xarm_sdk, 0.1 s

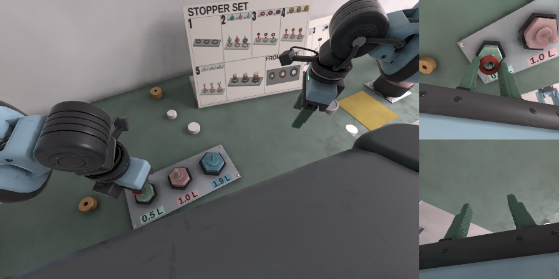R 377 -349 119, 0 0 -100, 78 -63 0, 60. L 345 95 70, 0 0 -100, -55 -84 0, 32. Base. Camera 175 -24 458, 51 -18 -84, -34 -94 0
right.set_servo_cartesian([376.7, -349.4, 118.8, -179.8, -0.1, 51.1])
right.set_gripper_position(463)
left.set_servo_cartesian([345.0, 94.7, 70.0, -179.9, 0.1, -33.1])
left.set_gripper_position(243)
base.move(0.0, 0.0, 0.0)

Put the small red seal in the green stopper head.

right.set_servo_cartesian([376.6, -349.2, 119.0, -179.8, -0.2, 51.1])
left.set_servo_cartesian([344.1, 95.1, 59.0, -180.0, 0.0, -33.1])
left.set_gripper_position(176)
base.move(0.0, -0.1, 0.0)
